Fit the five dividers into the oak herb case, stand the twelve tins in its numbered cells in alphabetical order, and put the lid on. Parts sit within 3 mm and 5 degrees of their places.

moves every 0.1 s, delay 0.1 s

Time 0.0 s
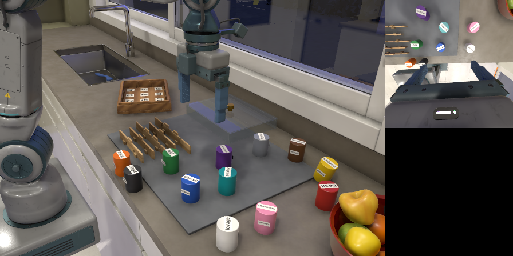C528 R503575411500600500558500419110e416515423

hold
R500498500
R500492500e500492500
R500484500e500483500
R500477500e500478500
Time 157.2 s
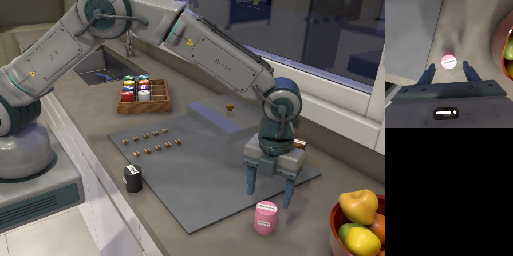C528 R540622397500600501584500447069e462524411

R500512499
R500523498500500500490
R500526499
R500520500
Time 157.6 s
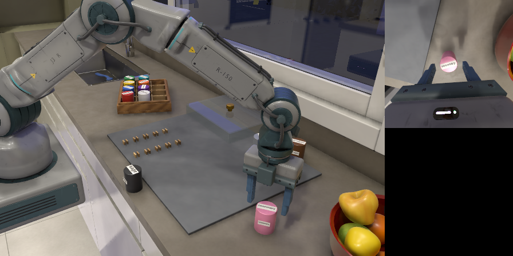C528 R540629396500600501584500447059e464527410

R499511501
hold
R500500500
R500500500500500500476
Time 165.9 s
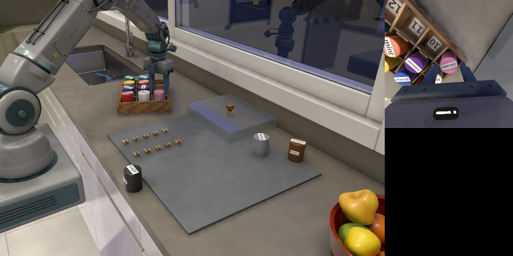C528 R466620562500600501584500446057e434519489

R498489451498503501500
R497497447498503501500
R498500446498503502500
R499501445498503502503
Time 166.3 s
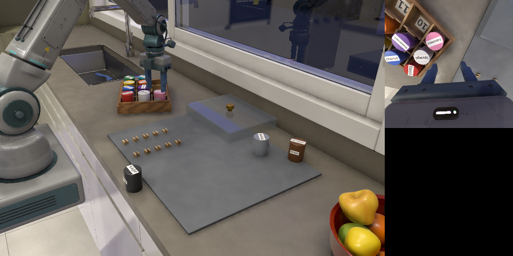C528 R465616541499600498582500443058e431508476

R498501445498503502500
R497501444498503501500
R497500444498503501500
R497500444498504502503
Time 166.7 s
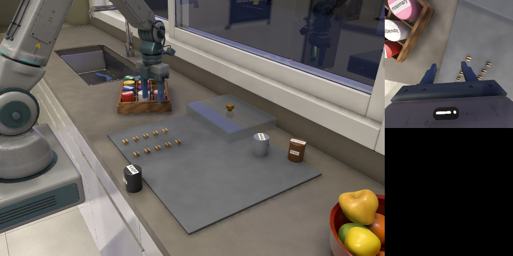C528 R464617518497600496580500439061e427500464

R497500445498504502500
R498501446497503501500
R498501445497503501500
R497500445498503502500
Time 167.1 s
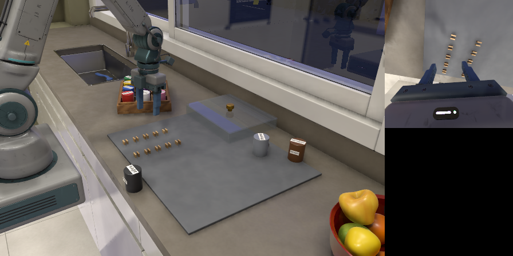C528 R463617494495600493576500435064e422495453

R497500444498503502500
R498500445498503501504
R498501445498503501500
R497501445498503502500
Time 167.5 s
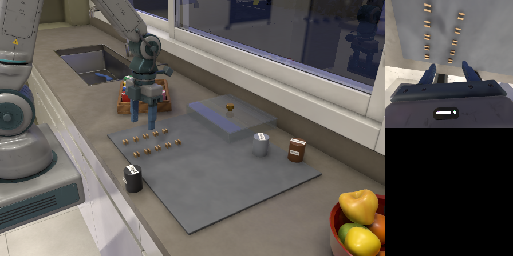C528 R461617471492599492573500432068e417492445

R496501445498503502500
R496502447498504501500
R497504449498503501500
R498506453498503502505
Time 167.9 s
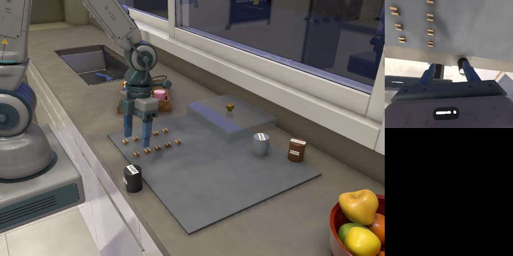C528 R460618448490599490570500428068e414490438

R499508463
R499507475
R499504488499501500497
R500502496
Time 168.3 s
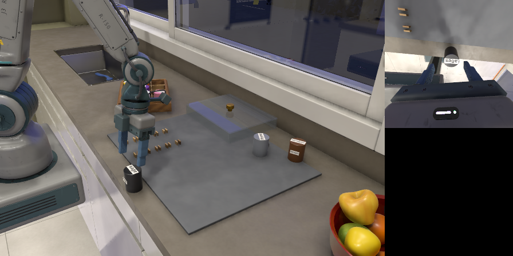C528 R459621434488599489568501427073e416491436

R501500500499500500500
hold
hold
hold
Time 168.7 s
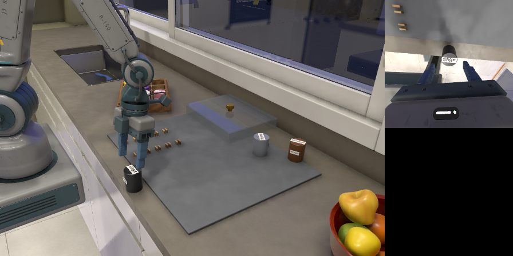C528 R459621433488599488568500427070e416491436

R501513499500500500503
R501525497500500500489
R501526498
R501520499
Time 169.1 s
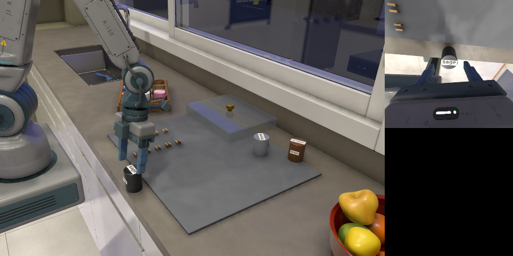C528 R459628433487598488568500427059e425494437

R499511500
hold
hold
R500499499500500500476
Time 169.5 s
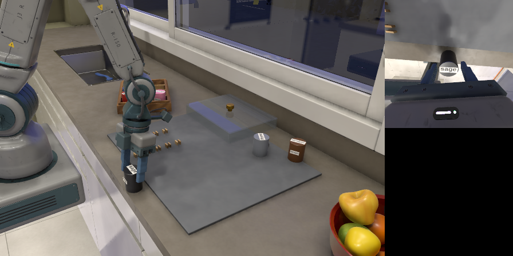C528 R459632433488599488568500427059e428495438

hold
R501500500
hold
R500498500
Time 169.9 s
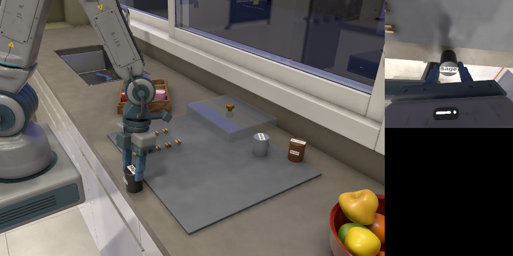C528 R460632433487599488568500427045e428495438

R500489500
R500479500
R499471500
R499470501
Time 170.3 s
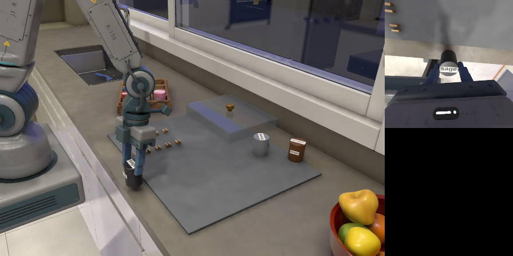C528 R459624433488599488568500427045e419492436

R500481501
hold
R501500500
hold
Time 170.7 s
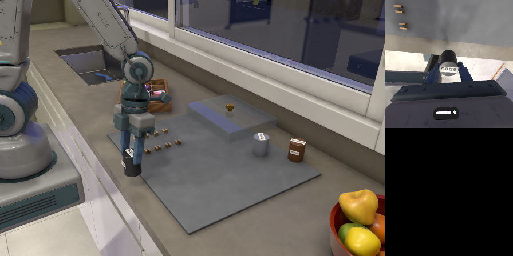C528 R460619433487599488568500427045e415490436

R499497500
R500483502
R500469507
R500471524
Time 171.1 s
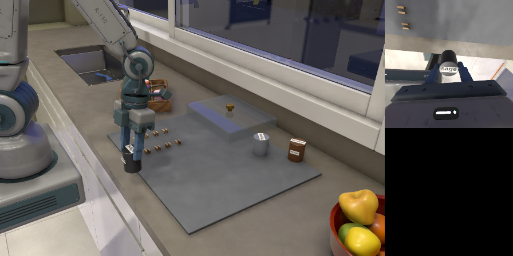C528 R460612434488599488568500427045e408489435

R501483542
R503493553
R502498555
R501501555
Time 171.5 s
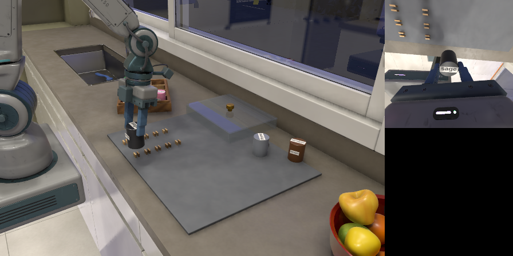C528 R460608454488598488568499427045e408489439

R502502556
R502501556
R502500556
R501500556
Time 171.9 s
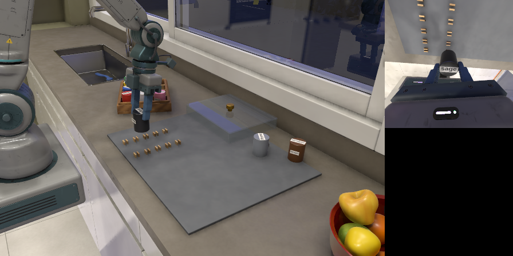C528 R461608478487598488568500427045e415492446

R502500555e520510519
R502500555
R502499554
R500499555
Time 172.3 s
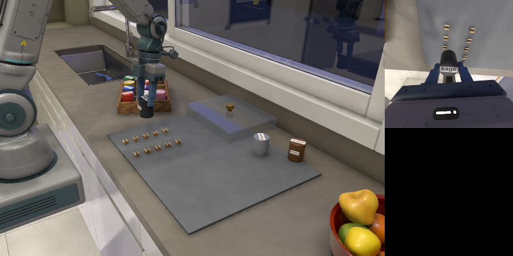C528 R462608501487598488568500427045e424496456

R500500556
R501501556
R502500555
R502500554
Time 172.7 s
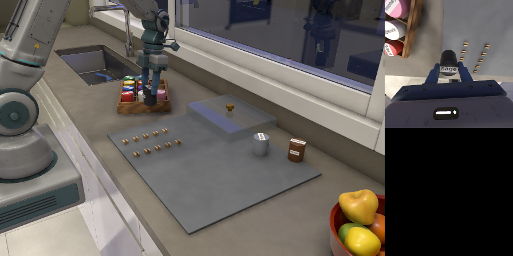C528 R462608525487598488568500427045e430504469

R501500554
R501500555
R502500556
R502501556
